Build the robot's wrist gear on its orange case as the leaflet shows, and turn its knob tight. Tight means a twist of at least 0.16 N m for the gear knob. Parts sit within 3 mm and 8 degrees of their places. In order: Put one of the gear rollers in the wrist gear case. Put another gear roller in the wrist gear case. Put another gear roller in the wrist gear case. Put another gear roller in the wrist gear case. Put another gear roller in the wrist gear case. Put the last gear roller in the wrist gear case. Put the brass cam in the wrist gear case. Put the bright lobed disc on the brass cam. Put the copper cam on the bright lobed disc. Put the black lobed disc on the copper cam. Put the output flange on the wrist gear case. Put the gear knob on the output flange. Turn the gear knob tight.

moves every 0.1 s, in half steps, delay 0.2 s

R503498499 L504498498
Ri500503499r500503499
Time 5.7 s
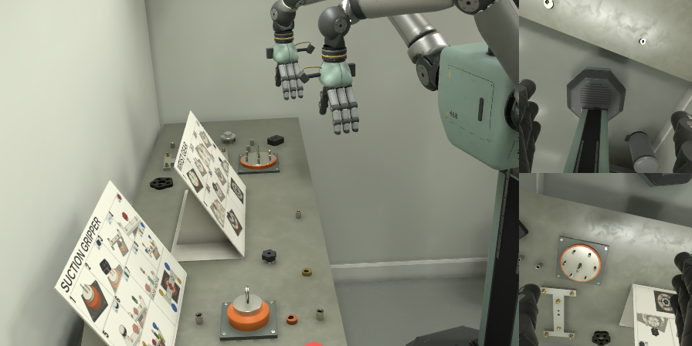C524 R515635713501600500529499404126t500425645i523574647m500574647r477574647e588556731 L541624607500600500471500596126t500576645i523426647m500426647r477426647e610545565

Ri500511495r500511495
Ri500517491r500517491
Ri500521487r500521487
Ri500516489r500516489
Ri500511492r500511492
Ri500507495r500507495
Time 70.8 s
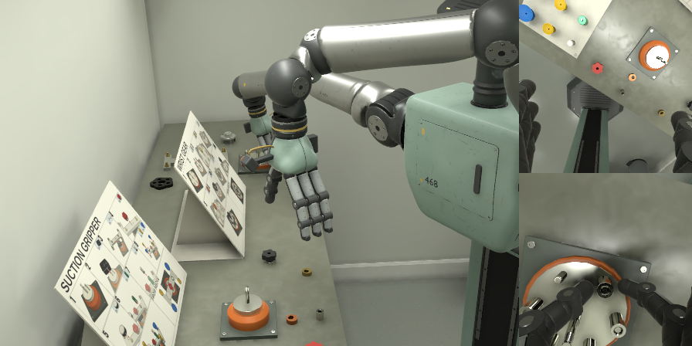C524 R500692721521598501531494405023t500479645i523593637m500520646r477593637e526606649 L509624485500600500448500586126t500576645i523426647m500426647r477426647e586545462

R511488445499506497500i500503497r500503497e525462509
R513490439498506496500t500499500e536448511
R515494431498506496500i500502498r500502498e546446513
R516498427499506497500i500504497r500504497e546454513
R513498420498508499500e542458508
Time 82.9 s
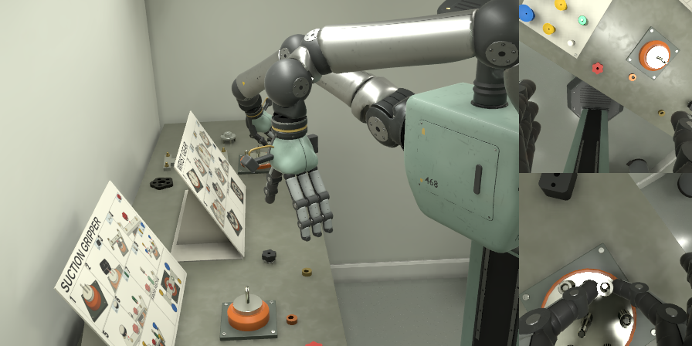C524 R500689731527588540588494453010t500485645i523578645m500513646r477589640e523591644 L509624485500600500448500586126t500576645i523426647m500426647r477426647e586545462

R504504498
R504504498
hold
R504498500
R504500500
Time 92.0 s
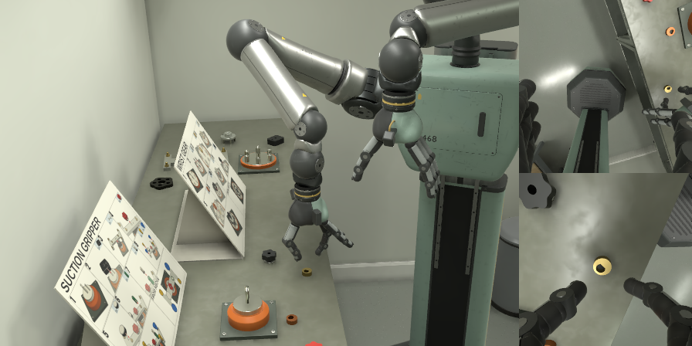C524 R521692557500600501593499538035t500472645i523601631m500526646r477599633e490575608 L560625513500600500410499543126t500576645i523426647m500426647r477426647e638545536

R502544501t500505499i500500499m500492498r500502498
R503528499t500502500i500502498m500498500r500504496
R503508499t500505500i500503497m500497500
R503502502m500497501
hold
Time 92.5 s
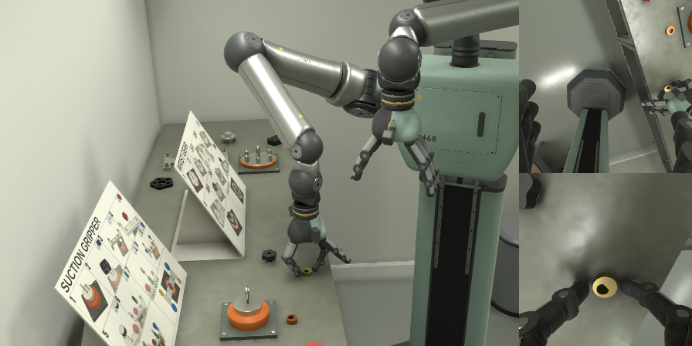C524 R520702558500600501592500538027t500476644i523598633m500521646r477598633e489580604 L560624514500600500410500543126t500576645i523426647m500426647r477426647e638545536

Rt500504501m500496501
Rt500504500m500496500
Rt500505500m500496500
Rt500501500m500499500
Rt500505499i500503497m500493498r500504497
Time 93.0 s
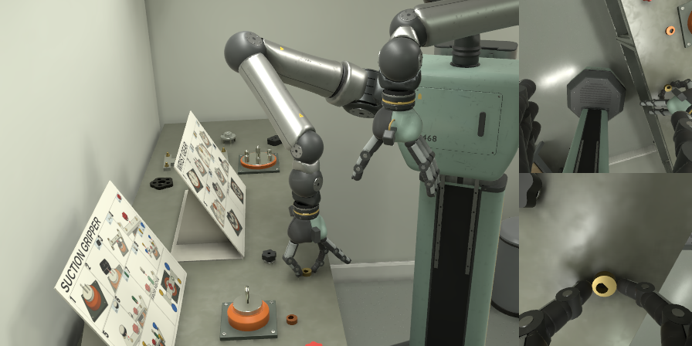C524 R520702557500600500592500539022t500478645i523599633m500518647r477598633e489580604 L560624514500600500410500543126t500576645i523426647m500426647r477426647e637545536

Rt500508497i500499500m500487495r500501500
Rt500511496i500496503m500483493r500496503
Ri500495504m500485494r500493506
Ri500496503r500493505
Rr500496503
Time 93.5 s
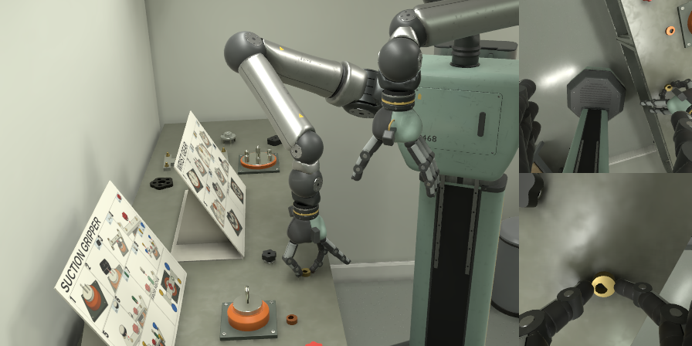C524 R520702557500600500592500538018t500480644i523592638m500516646r477594636e489580604 L560624514500600500410500543126t500576645i523426647m500426647r477426647e637545536

Ri500498501r500497502
R505498503r500496503
R504478505501498498500i500498501r500498501
R497454508500494500500t500511497i500496502r500498501
R480444528500488500500i500495503r500499500
R462452552500484500500
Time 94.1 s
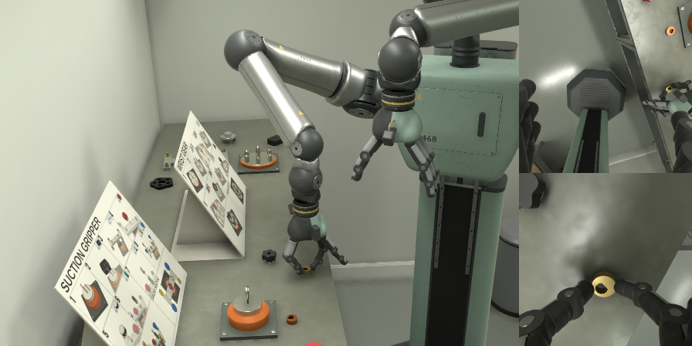C524 R519698558500600500591500541018t500480644i523588640m500516646r477586642e489577607 L560625514500600500410500543126t500576645i523426647m500426647r477426647e638545536

R444472573500480500500i500496502r500504497
R433490585500478500500e477540625
R439498580502480501500e480554616
R450500570502484501500i500497501e490556601
R458498566502486501500e498558592
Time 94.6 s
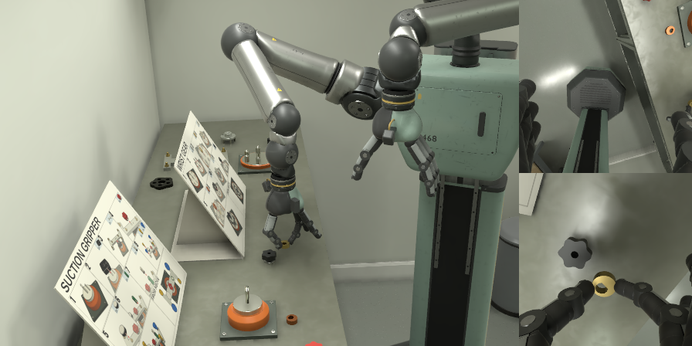C524 R506691575501600500584499555018t500480645i523582643m500516646r477583643e486580632 L560624514500600500410500543126t500576645i523426647m500426647r477426647e638545536

R468498560501486503500e507544578
R479498555501488503500i500498501e518506554
R483498553503490502500e523466541
R482498555502490501500e531452537
R483498563502488501500
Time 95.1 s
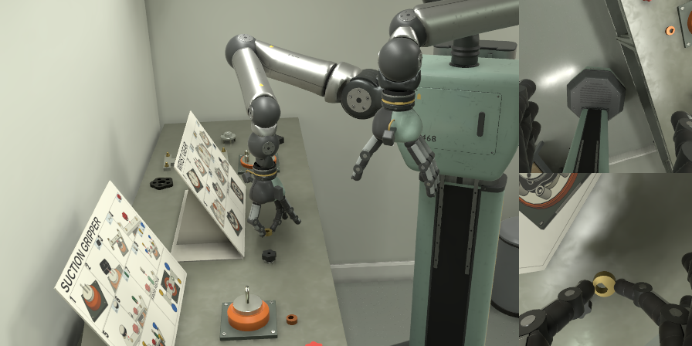C524 R496691592501600500575499566018t500480645i523578645m500516646r477583643e488589659 L560624514500600500410500543126t500576645i523426647m500426647r477426647e638545536

R487496587502484501500
R493496607500480500500
R505496618500478500500
R517498622500476500500
R520498613500478500500
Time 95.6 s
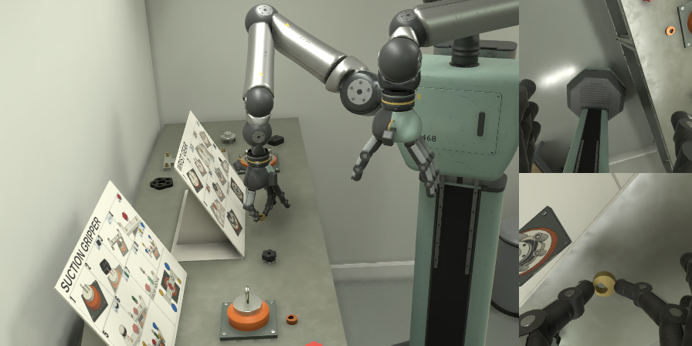C524 R493691614501600501564499577018t500480645i523578645m500516646r477583643e501575670 L560624514500600500410500543126t500576645i523426647m500426647r477426647e638545536

R520498603500480500500
R516498579500484500500
R511498557500488500500
R507498530
hold
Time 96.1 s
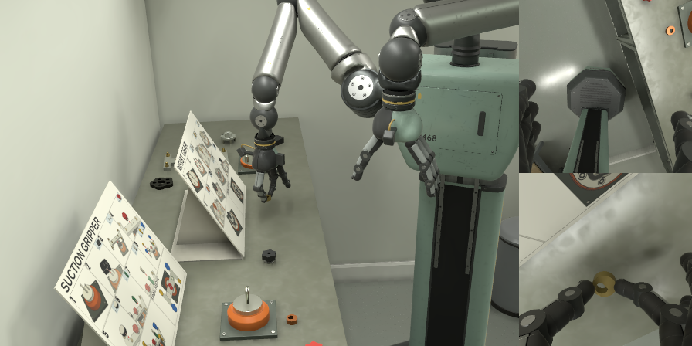C524 R498691641501600500548500587018t500480645i523578645m500516646r477583643e525562683 L560624514500600500410500543126t500576645i523426647m500426647r477426647e637545536

hold
hold
L503496502
R503490502e497492498 L503488502e499492502
R503476502e497478498 L503476502e497480501
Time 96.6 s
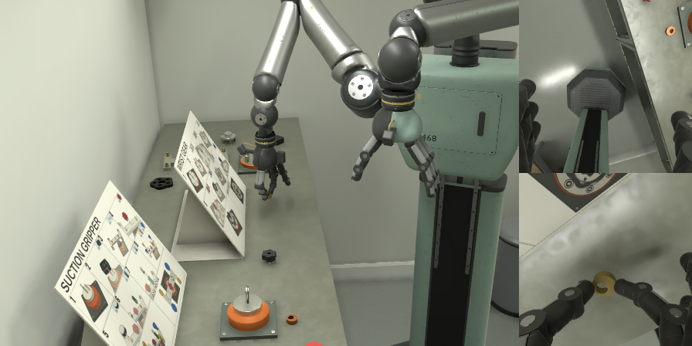C524 R498691642501600500548500588018t500480645i523578645m500516646r477583643e526561683 L560624514500600500410500543126t500576645i523426647m500426647r477426647e637545536

R502462501e497466498 L504464500e497466501
R503452499e501458498 L504454500e498460503
R503446499e506454499 L503446502e496456507
R503452502e501458498 L503452502e495458504
R503454502e498458499 L503454502e496458502
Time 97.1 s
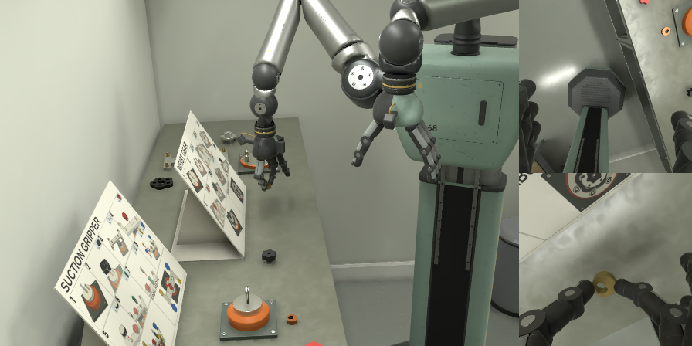C524 R498681642501600500548500588018t500480645i523578645m500516646r477583643e527551683 L560614514499600500410500544126t500576645i523426647m500426647r477426647e637536537

R502458501e496460500 L504458500e497460501
R502460501e496462500 L503460499e497462501
R502458501e497462498 L503460499e497462501
R503456499e498460499 L503458502e497460501
R504458500e496462500 L503458502e497460501
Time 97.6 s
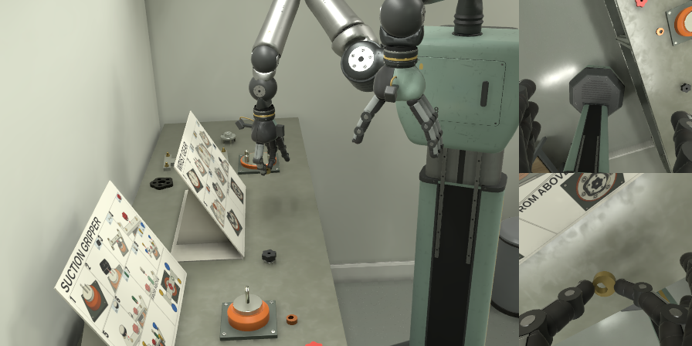C524 R498669642501600500548500588018t500480645i523578645m500516646r477583643e527540683 L560602514500600500410500543126t500576645i523426647m500426647r477426647e637525537

R503458502e496460500 L503458502e496460500
R503464502e491464499 L503464502e496462495
R502478501e487476499 L504478500e497472493
Re489492498
hold
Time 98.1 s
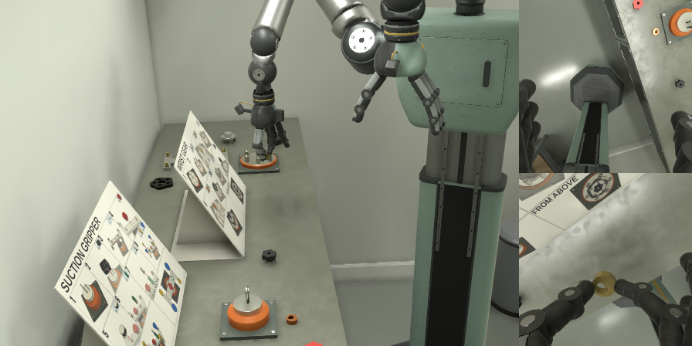C524 R498660642501600500548500588018t500480645i523578645m500516646r477583643e527531683 L560593514500600500410500543126t500576645i523426647m500426647r477426647e637516537

hold
hold
hold
B499499500
B493495498
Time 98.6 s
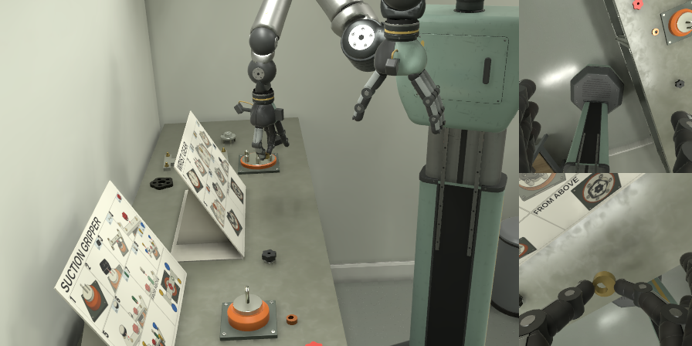C524 R498660642501600500548500588018t500480645i523578645m500516646r477583643e526530683 L560593514500600500410500543126t500576645i523426647m500426647r477426647e638514536

B483487494
L501496510 B472479490
B464473487
R501500513 B456468485
B452464483
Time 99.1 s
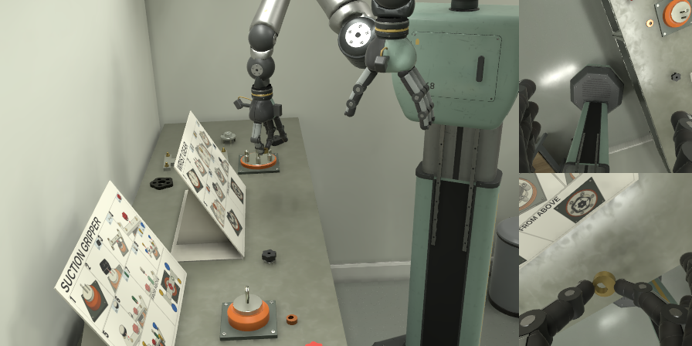C524 R497660659501600500550499586018t500480645i523578645m500516646r477583643e526530699 L555593528499600501411499546126t500576645i523426647m500426647r477426647e633514550

B450463483
B451464483
B453466483
B459470485
B466475488
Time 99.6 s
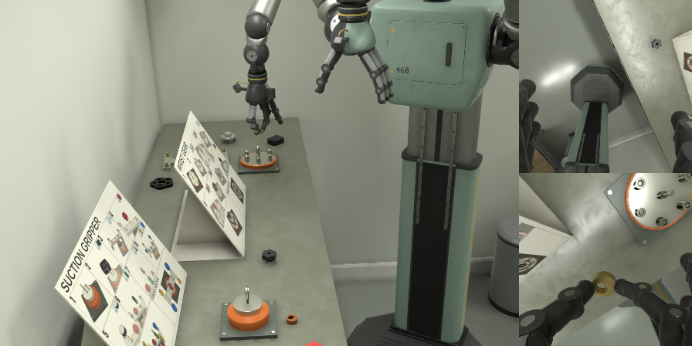C524 R494660697501600500555500583018t500480645i523578645m500516646r477583643e525530731 L545593563500600500414500551126t500576645i523426647m500426647r477426647e625514576

Rt500511496m500486496 B475481491
B485488494
hold
hold
Rm500485494
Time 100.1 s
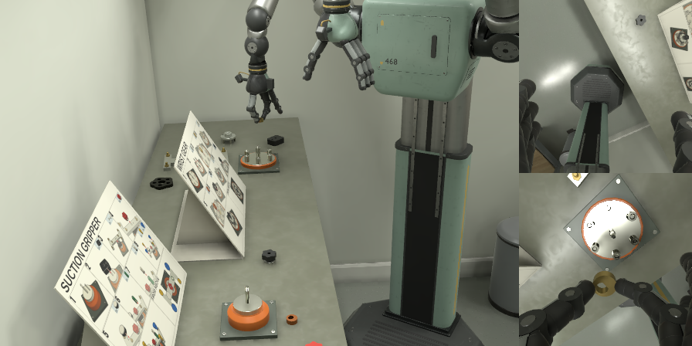C524 R494660720501600499558500581018t500481645i523578645m500517647r477583643e526530756 L540593585500600500416500554126t500576645i523426647m500426647r477426647e620514596

hold
hold
hold
hold
hold
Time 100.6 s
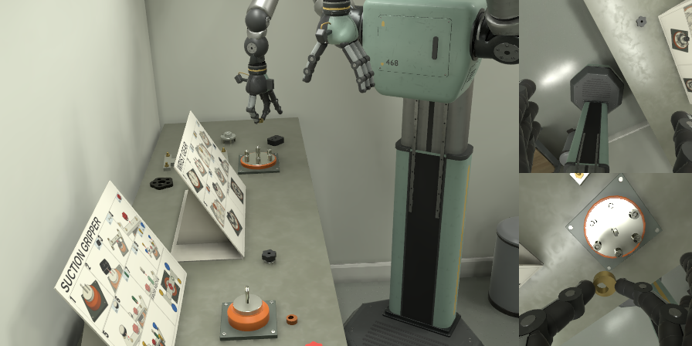C524 R494660719501600500558500581018t500481645i523578645m500517647r477583643e526530755 L540593584500600500416500554126t500576645i523426647m500426647r477426647e619514596

hold
R499524509 L504500498
R495554523 L503498502
R490576534
R489580536
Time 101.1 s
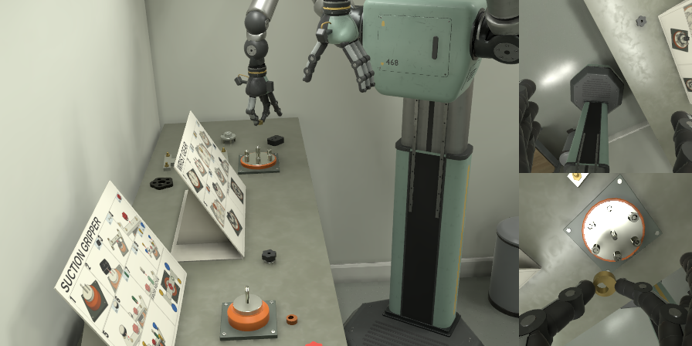C524 R493666720501600500558500581018t500481645i523578645m500517647r477583643e522533756 L540593583499600500416499554126t500576645i523426647m500426647r477426647e619514596

R493568529502498501500
R497548519
R501522510
hold
hold
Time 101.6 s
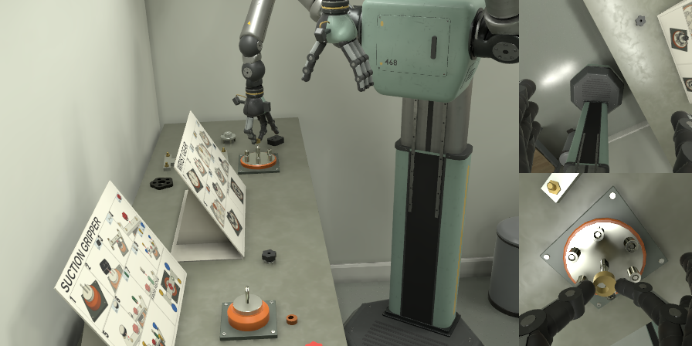C524 R491682727501600500558499582018t500481645i523578645m500517647r477583643e512544757 L540593584500600500416500554126t500576645i523426647m500426647r477426647e619514596

hold
hold
R506502499
R507504497502502501500
R506506499
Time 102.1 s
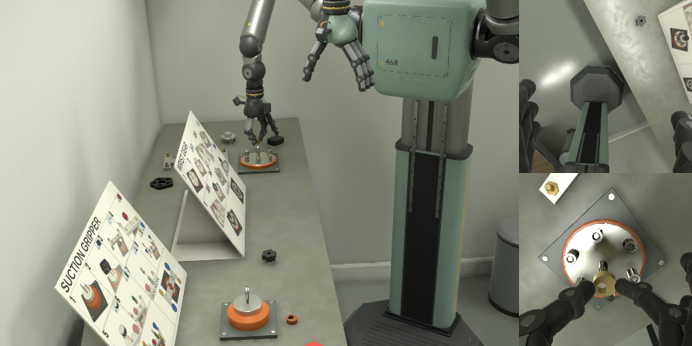C524 R491682727501600501558499582018t500481645i523578645m500517647r477583643e512544757 L540593584500600500416500554126t500576645i523426647m500426647r477426647e619514596

R504508500t500510496m500484493
R503510499
R502510501
R502510501
R503508499
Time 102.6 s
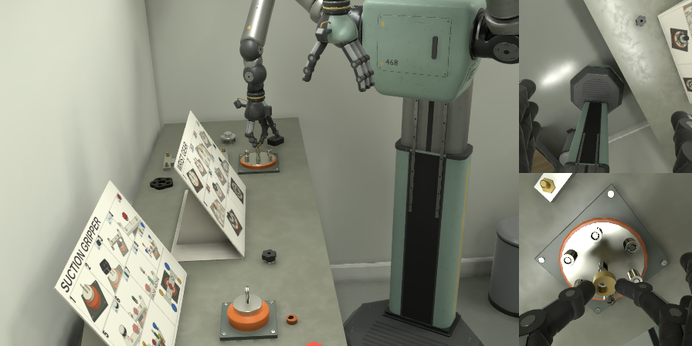C524 R491685727500600501558499581018t500481644i523578645m500517647r477583643e510546757 L540593584500600500416500554126t500576645i523426647m500426647r477426647e619514596

R503508499500500500500
R503508499
R503510499
R503510499
R503510499
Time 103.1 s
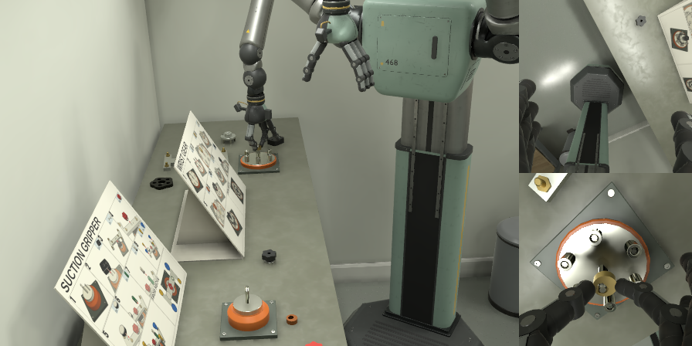C524 R491688727501600501558499581018t500481644i523578645m500517647r477583643e508548757 L540593584500600500416500554126t500576645i523426647m500426647r477426647e619514596

R503508499
R503508499
R503508499
hold
R503500499
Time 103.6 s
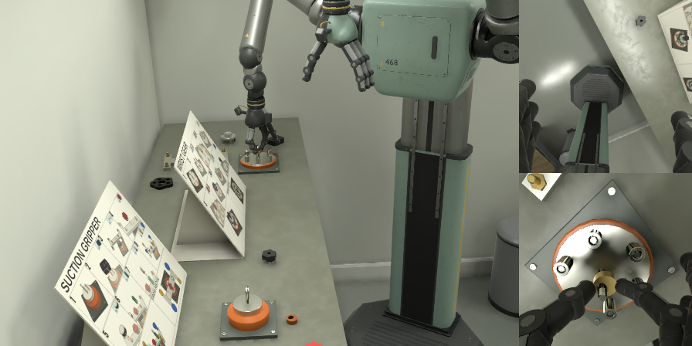C524 R491691727501600501558498581018t500481644i523578645m500517647r477583643e506551756 L540593584500600500416500554126t500576645i523426647m500426647r477426647e619514596

R503500499
R503500502
R502504501
R503508499
R503508499
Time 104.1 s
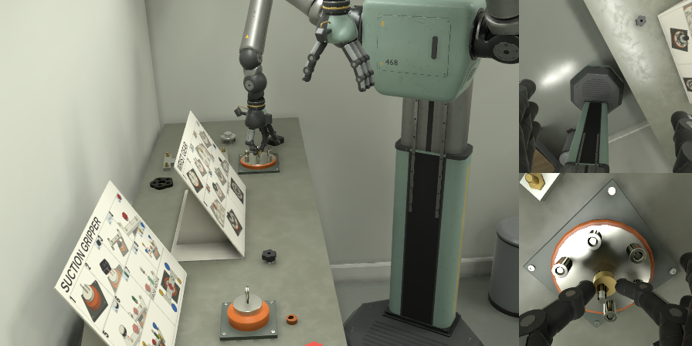C524 R491692727500600501558499581018t500481644i523578645m500517647r477583643e505551756 L540593583500600500416500554126t500576645i523426647m500426647r477426647e619514596

R503508499
R503508499
R503510499t500509497
R503510499
R503508499
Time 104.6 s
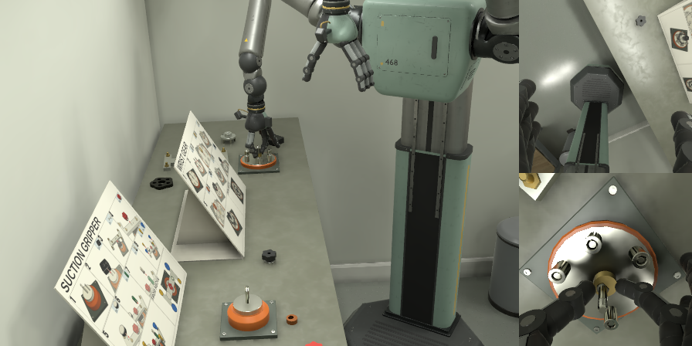C524 R491695727501600501558499581018t500481644i523578645m500517647r477583643e503554756 L540593584500600500416500554126t500576645i523426647m500426647r477426647e619514596

R503504499
hold
R503498499
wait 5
Rt500505498m500490496r500503498
Rt500501500m500498500r500501500
Rt500499500m500501500
hold
hold
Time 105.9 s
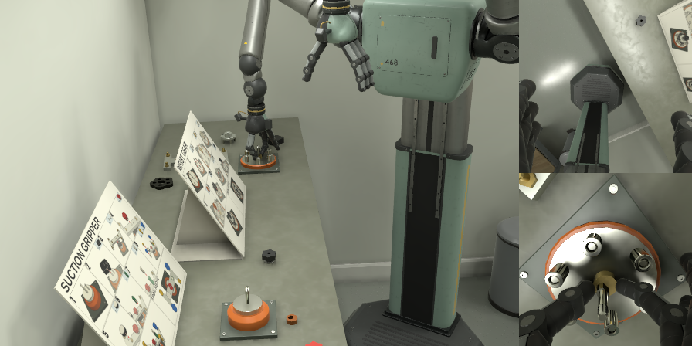C524 R491696727501600501558499581020t500480644i523578645m500518647r477583644e503554756 L540593584500600500416500554126t500576645i523426647m500426647r477426647e619514596

Rt500499500m500500499r500499501
R503498502t500496500i500505498m500504500r500503498
Rt500493500i500513493m500506500r500509494
Ri500515491m500505500r500510493
Rt500497500i500513491m500502500r500514489
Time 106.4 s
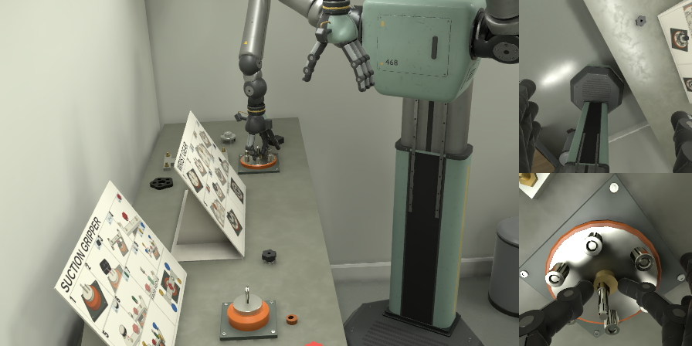C524 R491696727501600501558499581025t500478645i523581644m500521647r477584643e503554756 L540593583500600500416500554126t500576645i523426647m500426647r477426647e619514596

Ri500512491r500510492
R502496501t500501500i500510493
R502476501500504500500
R498456506500512500500t500498500m500502500r500505496
R479458525500536500500t500494500i500501499m500506500
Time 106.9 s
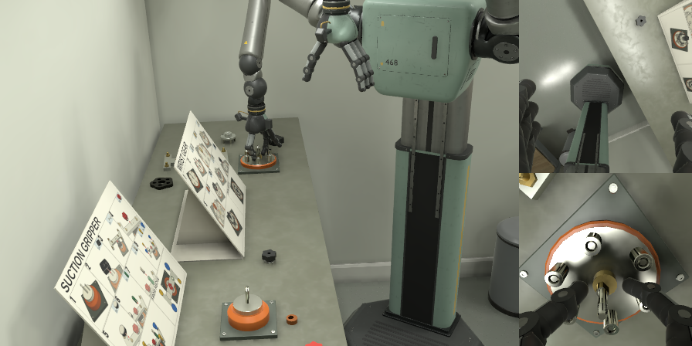C524 R491695727501600501559499581032t500474645i523600631m500524647r477593637e504553756 L540593584500600500416500554126t500576645i523426647m500426647r477426647e619514596

R458472547499560502500t500491500m500509500r500505496
R443490559499570502500t500489500i500501499m500511500
R439502561500572500500t500488500m500511500e504514512
R438506563500574500500t500487500m500512500r500504497e500524514
R440506564499572502500t500487500m500512500e498522511
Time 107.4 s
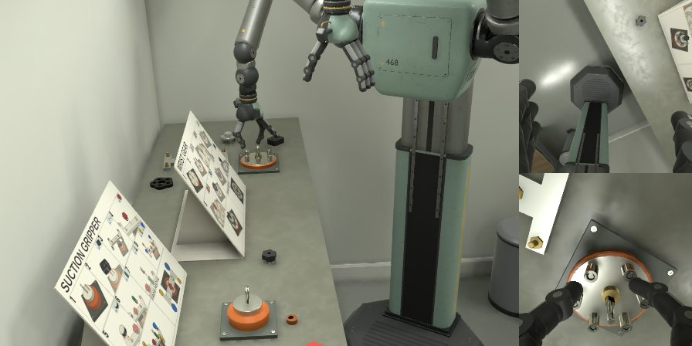C524 R481688737501600501589499546051t500465645i523602629m500534647r477596635e509549758 L540593584499600500416499554126t500576645i523426647m500426647r477426647e619514596

R443504563499572502500t500487500m500512500r500504497e495526508
R441504562500572500500t500490500m500509500r500504496e492532509
R439504561500572500500r500504497
R440504564502572501500r500504496
R439506565502572501500
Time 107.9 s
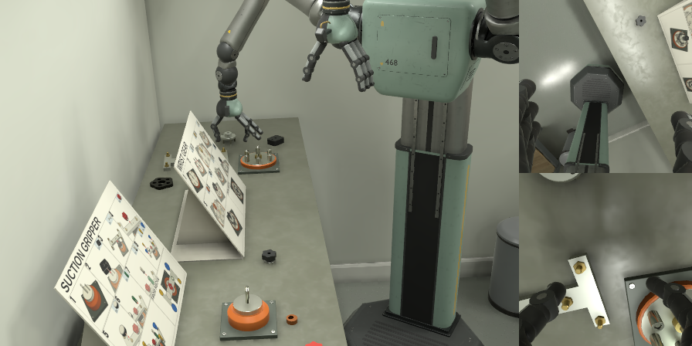C524 R464690755501600500597499477084t500449645i523603629m500550647r477599632e508557761 L540593583500600500416499554126t500576645i523426647m500426647r477426647e619514596

R440506564500572500500r500502498
R439504561499572502500
R440504564501574503500
R441504566502574501500
R441504562500572500500
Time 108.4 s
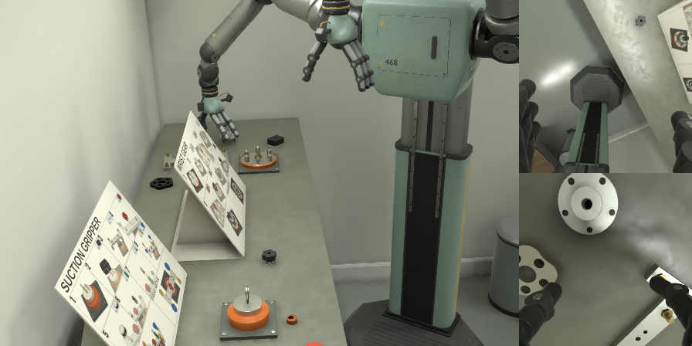C524 R447692772501600499560499420086t500447645i523603629m500551647r477603628e502569760 L540593584500600500416500554126t500576645i523426647m500426647r477426647e619514596

R449504553500560500500
R461502542502546501500
R480498523502526501500
R496496507
hold
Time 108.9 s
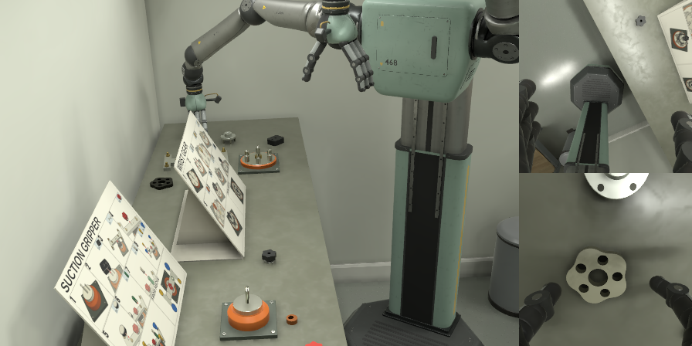C524 R433694786501600499508499400087t500447645i523603629m500551647r477603629e493582754 L540593584500600500416500554126t500576645i523426647m500426647r477426647e620514596

hold
hold
hold
R501516503
R502534504t500502500m500499500
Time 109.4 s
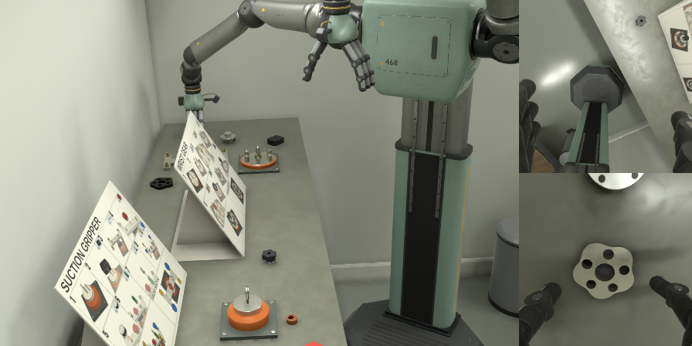C524 R432693787501600499507499400087t500447645i523603629m500551647r477603629e493582753 L540593584500600500416500554126t500576645i523426647m500426647r477426647e620514596

R501536503
R502532501t500506500i500498502m500492500r500497502
R503518499t500501500i500501500m500499500r500500501
Rt500503500m500498500
R506502499t500506500m500495500
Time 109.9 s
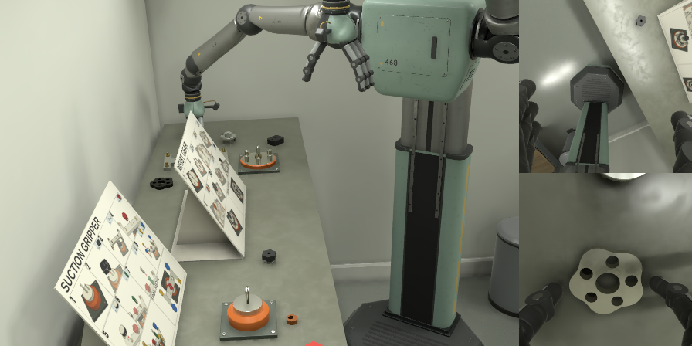C524 R432702788501600499507499400083t500449645i523602629m500549647r477602629e491587750 L540593584500600500416500554126t500576645i523426647m500426647r477426647e620514596

Rt500509500
Rt500509500
Rt500503500m500495500
R505502496t500502500m500494500
Rt500502500
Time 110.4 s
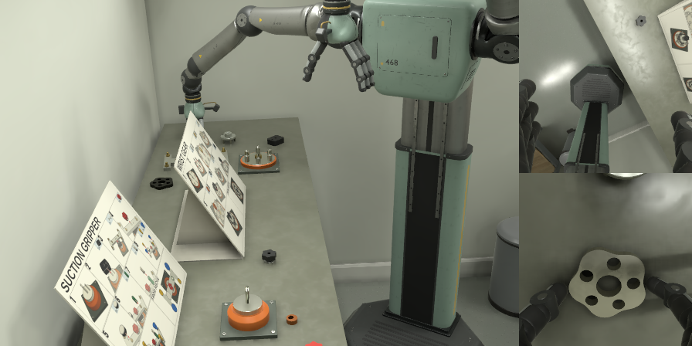C524 R432702788501600499507499400075t500454645i523602630m500547646r477603629e490588750 L540593583500600500416500554126t500576645i523426647m500426647r477426647e619514596

hold
Rt500505500m500494500
Rm500494501
hold
Rm500493500
Rt500511499i500498502m500481498r500496504
Rt500519498i500495505m500470495r500494505
Rt500521497i500492507m500469494r500494505
Rt500523497i500493506m500469494r500494505
Ri500494505r500494505
